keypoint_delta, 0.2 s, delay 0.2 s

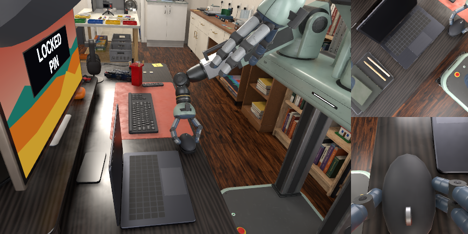R 81 550 773, 13 75 -65, -98 0 -19, 57, tips 0 -40 145, 12 34 146, -12 35 147. L 137 136 467, -39 90 19, 64 12 76, 126, tips 0 75 145, 12 -74 147, -12 -74 147. Camera 578, 3 50 86, 100 -7 0

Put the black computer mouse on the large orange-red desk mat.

R500479503483500496515500503t500515498i500489498m500490498 L500500500
